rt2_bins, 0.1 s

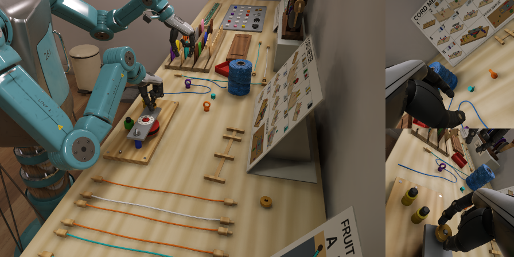R 400 2 85, 0 0 -100, 81 58 0, 4, tips 2 33 125, 28 59 125, 7 44 70. L 536 180 175, 0 0 -100, -95 30 0, 17, tips 15 -25 124, 15 -69 126, 7 -44 74. Base. Camera 376 -909 643, 14 79 -59, 98 -18 -1

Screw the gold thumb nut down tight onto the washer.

0 128 128 128 128 128 128 254 129 128 128 127 128 128 128 128 128 128 128 128 128 128 128 212 128 128 128 128 128 128 128 128 128 128 128 128
